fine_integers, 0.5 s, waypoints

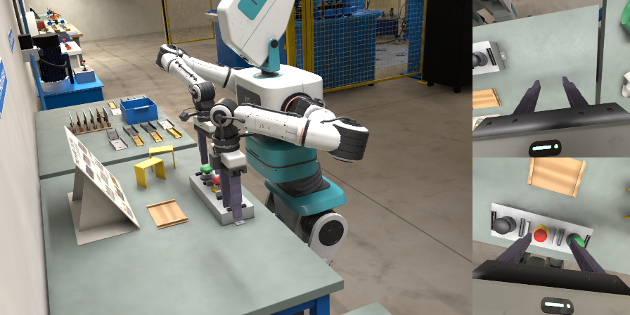R 287 -25 975, 1 0 -100, 12 -99 0, 101. L 361 381 1018, 1 0 -100, -2 100 0, 59. Base. Camera 715 1454 1606, -31 -88 -37, -93 36 -8
28712,-2455,97515,-31310,-1951,-107,10126,36076,38076,101791,-327,31364,-20,5852,0,0,0

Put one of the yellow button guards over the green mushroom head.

33198,-20216,98977,-29520,-10833,-49,11954,36112,38030,101848,-325,31364,3,5852,7,-3,-3
